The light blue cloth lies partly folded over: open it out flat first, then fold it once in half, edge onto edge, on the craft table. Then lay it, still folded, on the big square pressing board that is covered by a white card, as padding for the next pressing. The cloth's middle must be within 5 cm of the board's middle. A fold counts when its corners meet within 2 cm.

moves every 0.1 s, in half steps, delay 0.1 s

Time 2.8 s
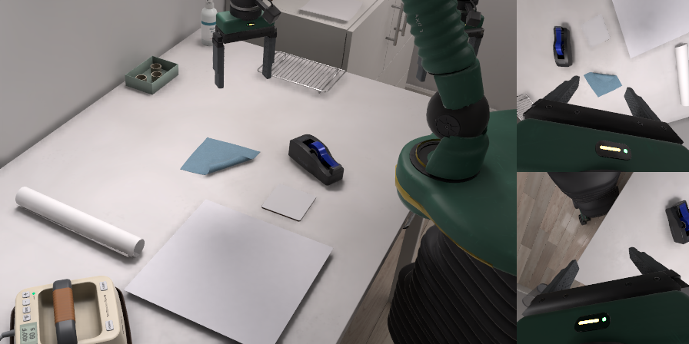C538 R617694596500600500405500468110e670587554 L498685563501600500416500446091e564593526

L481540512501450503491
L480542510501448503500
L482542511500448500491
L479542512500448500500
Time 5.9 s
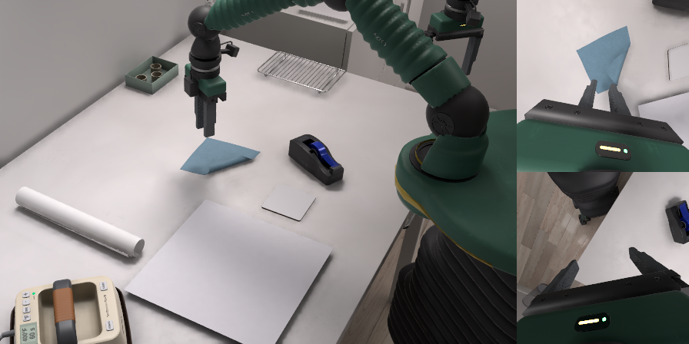C538 R617694596500600500405500468110e670587554 L479724574500600500552500414027e545621548

L518542502498500499500
L525560502
L525564502498500499500
L519558500
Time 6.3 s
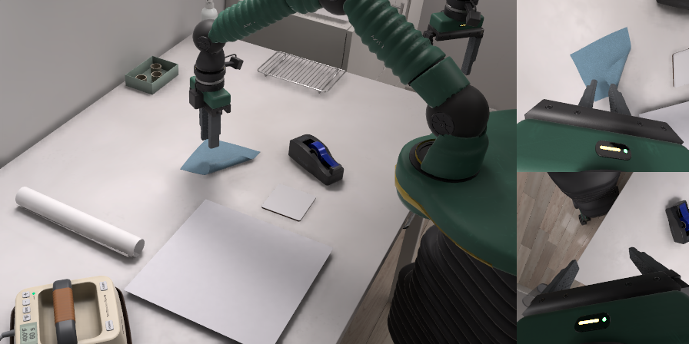C538 R617694596500600500405500468110e670587554 L484737574501600498552498415027e544625551

L511546499500502500500
L506534500
L504526499
L503514499
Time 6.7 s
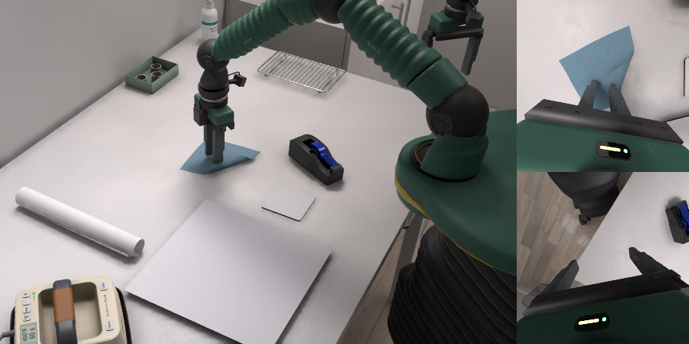C538 R617693596500600500405500468110e670587554 L484745574501600498551498414027e542630552

hold
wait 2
L502498501
L502500501
L503500499
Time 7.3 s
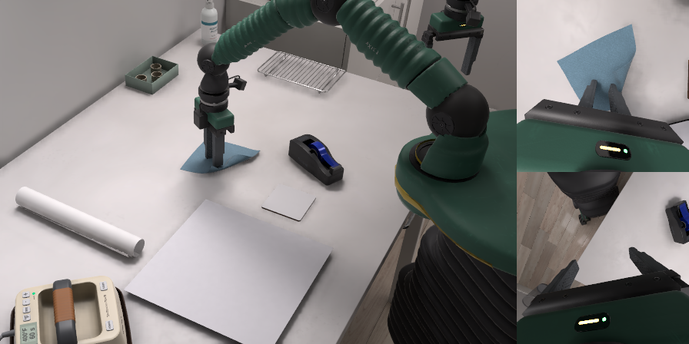C538 R617693596500600500405500468110e670587554 L484746574501600498551498414027e542630552

hold
hold
L499500502500500500490
L498500506500500500490
L497500508498500499491
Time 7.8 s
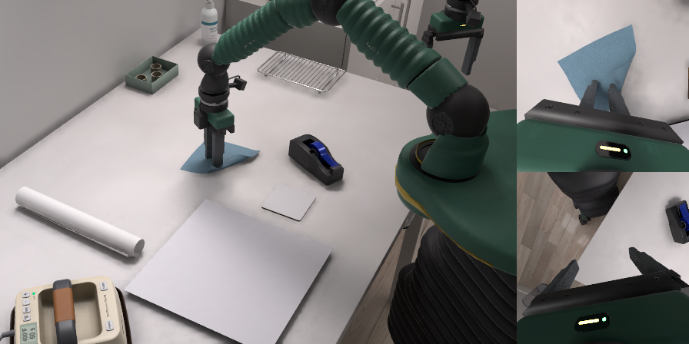C538 R617693596500600500405500468110e670587554 L484746575501600499551498414018e542631552

L497500508498500499491
L497500508500500500495
L497500508
hold
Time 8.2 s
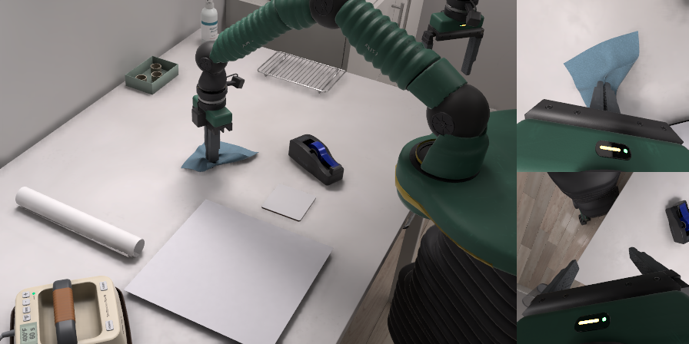C538 R617693596500600500405500468110e670587554 L483746577501600498551498414002e542633553

hold
hold
L506486494513500506500
L511470487525500513500
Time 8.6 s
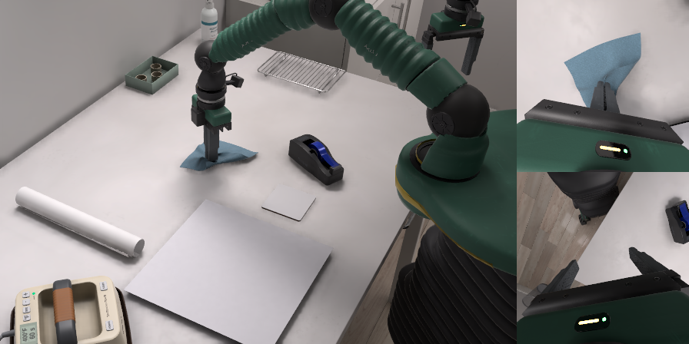C538 R617694596500600500405500468110e670587554 L483746577501600499551499414002e542630552

L514460477530500517500
L518460472531500519500
L521468469530500519500
L522476467526500515500
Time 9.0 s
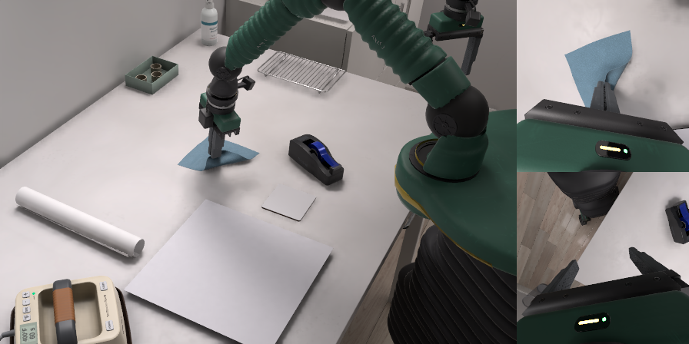C538 R617693596500600500405500468110e670587554 L486739573488597521550524417002e543613536

L514486477516500510500
L506494489508500503500
hold
L502498501
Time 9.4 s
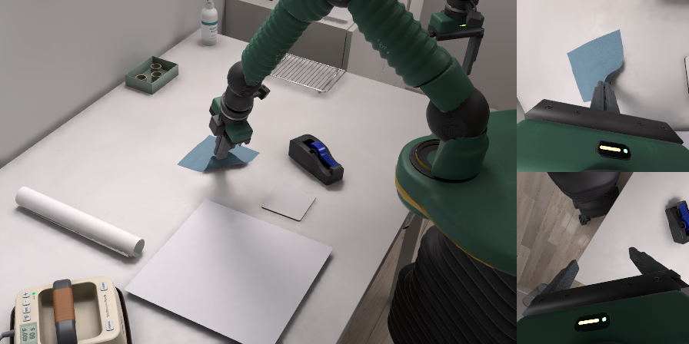C538 R617693596500600500405500468110e670587554 L488737569482594530548535420002e541610526

hold
hold
L512496483511500506500
L521496469519500511500
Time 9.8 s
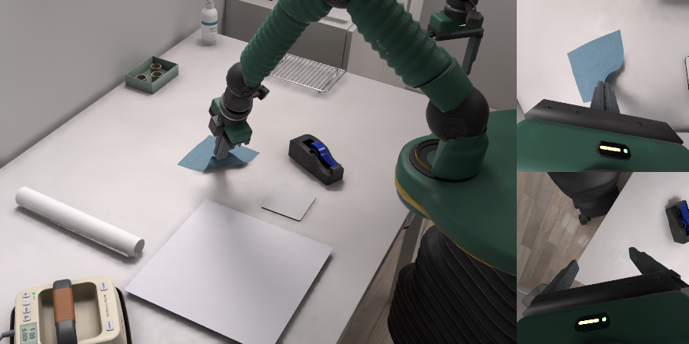C538 R617694597500600500405500468110e670587554 L489737568481593533548538421002e540609522

L524500460525500515500
L524504462525500515500
L519506469525500513500
L517510474523500512500
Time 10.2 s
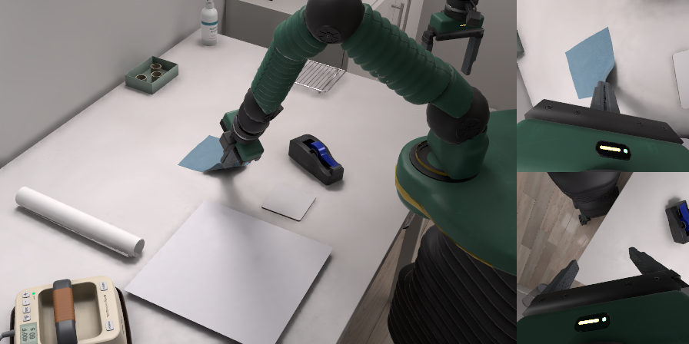C538 R617693596500600500405500468110e670587554 L493739561472584547543555428002e533619486

L517512476521500512500
L517512476519500511515
L512506483514500509500
L506500494
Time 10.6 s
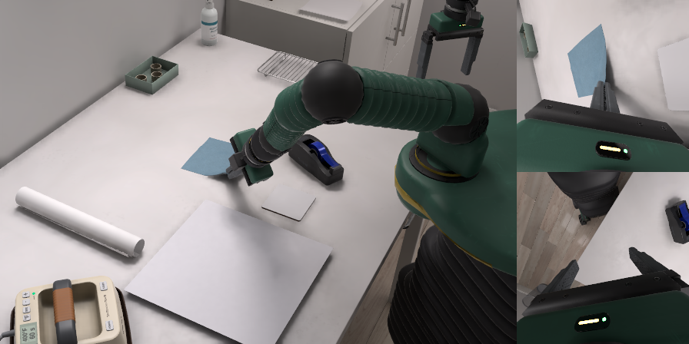C538 R617693596500600500405500468110e670587554 L496741556466575557538566436017e535635464

hold
L504496499
L510482489493500496500
L515466475483500488500
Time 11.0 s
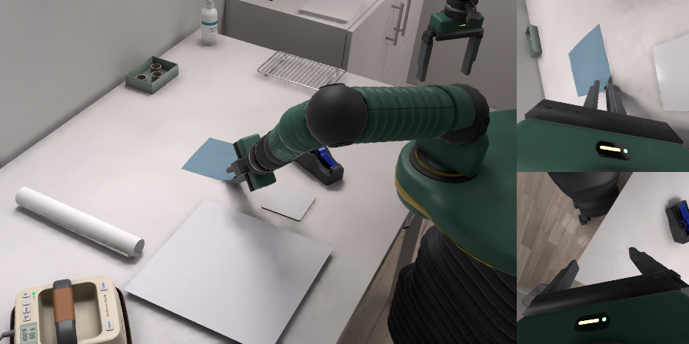C538 R617694597500600500405500468110e670587554 L496741556466575557538566436017e536633464

L510462482477494480500
L502466501475486474503
L487472521479480476500
L476476534484476478500
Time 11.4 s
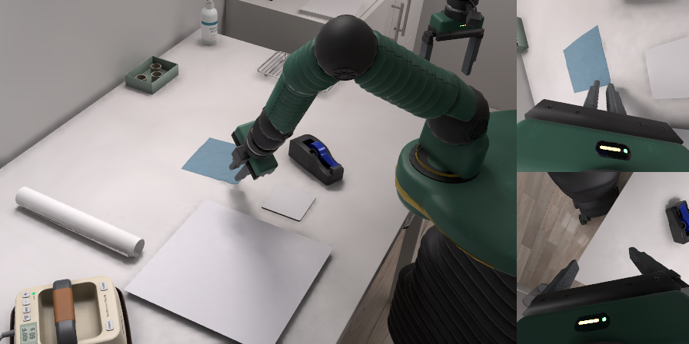C538 R617694596500600500405500468110e670587554 L497735554476588541554547430017e539608493

L472480539486476478504e537464682
L470480543484474480500e541490671
L470480545480470478500e538512655
L467480548476468477500
